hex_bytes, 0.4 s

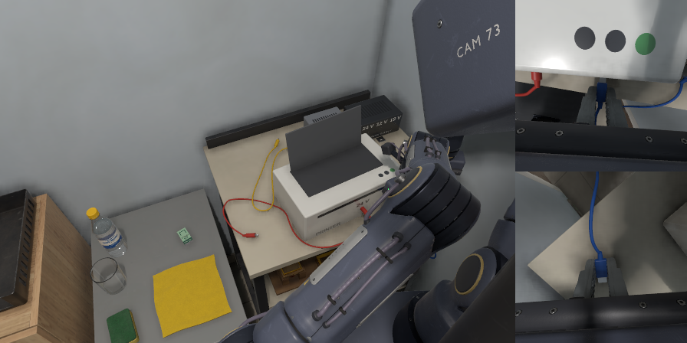R 407 812 653, -2 100 -5, -97 -1 24, 15. L 295 779 566, -4 99 10, 91 0 42, 12. Base. Camera 825, -6 74 67, 100 9 0

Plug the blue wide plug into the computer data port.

800800800800800800F278738067FF81D7F5803FF7800800800
